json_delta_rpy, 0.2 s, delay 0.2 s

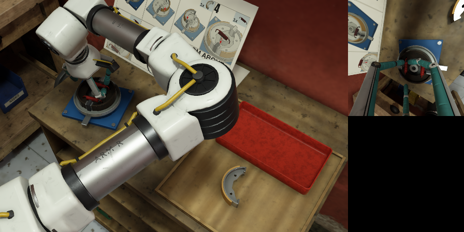R 560 -27 61, 35 6 -93, -89 35 -31, 58, tips 0 -11 200, 10 6 200, -71 41 200. Base. Camera 43 -523 858, 52 28 -81, 47 -88 0

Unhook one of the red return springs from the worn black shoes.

{"arm": {"position": {"x": 0.3, "y": 0.7, "z": 3.9}, "grip": 0.24}}
